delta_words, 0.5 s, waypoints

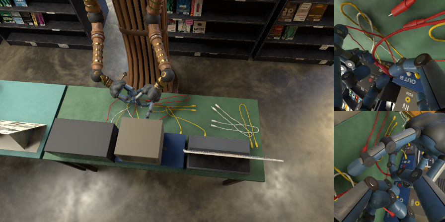R -240 1168 619, 82 40 -40, -18 -48 -86, 0, tips 0 15 156, 17 0 179, 0 -24 111, -17 0 178. L -207 1177 578, -66 66 -37, 67 73 12, 5, tips 0 12 161, 116 0 177, 0 -12 161, -116 0 177. Base. Camera 2061, -2 91 41, 100 3 0

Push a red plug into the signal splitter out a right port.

R right 22 down 10 near 14 tipaway 1t500504493i500500500m500498502r500500500 L right 0 close 5t500494495i500500500m500509494r500500500 B500500500
